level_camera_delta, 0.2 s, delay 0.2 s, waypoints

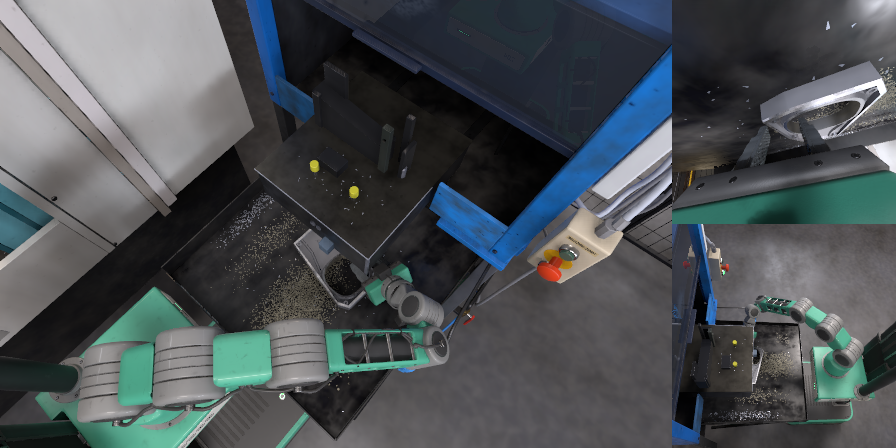R 47 1032 348, -42 64 64, -84 -1 -54, 50. Camera 1059, -3 91 41, 100 3 0

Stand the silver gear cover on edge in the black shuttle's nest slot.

R496507506500500499500
